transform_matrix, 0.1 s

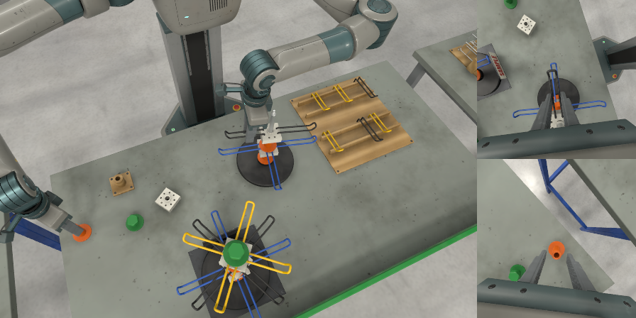R 559 -603 76, 0 0 -100, -78 -62 0, 52. L 539 -35 184, -2 -5 -100, -97 23 1, 21. Base. Camera 975 -267 944, -43 20 -88, 40 92 1
right matrix: 0.621 -0.783 0.001 0.559 -0.783 -0.621 -0.001 -0.603 0.002 0.000 -1.000 0.076; gripper: 0.052
left matrix: -0.225 -0.974 -0.017 0.539 -0.973 0.226 -0.052 -0.035 0.054 0.005 -0.999 0.184; gripper: 0.021
base: 0.000 0.000 0.000

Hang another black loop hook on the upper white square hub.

right matrix: 0.621 -0.784 0.001 0.559 -0.784 -0.621 -0.001 -0.603 0.002 0.000 -1.000 0.076
left matrix: -0.225 -0.974 -0.017 0.539 -0.973 0.226 -0.053 -0.035 0.055 0.005 -0.998 0.183; gripper: 0.000
